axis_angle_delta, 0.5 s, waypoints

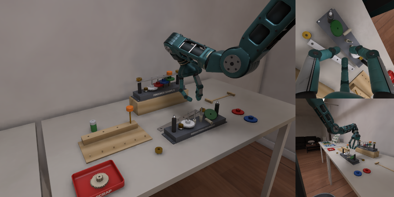R 448 36 924, -37 -5 -93, -41 90 11, 27, tips 0 -22 152, 19 11 153, -19 11 152. Base. Camera -151 546 1257, 83 -39 -40, -44 -90 -3

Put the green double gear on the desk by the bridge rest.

position: 0.2 -5.8 -4.6; rotation: -0.22 0.91 -0.36 18.0; gripper: 2.7; thumb: 0.0 0.0 0.0; index: 0.1 0.0 0.0; middle: 0.0 -0.1 0.0
base: 0.0 0.0 0.0
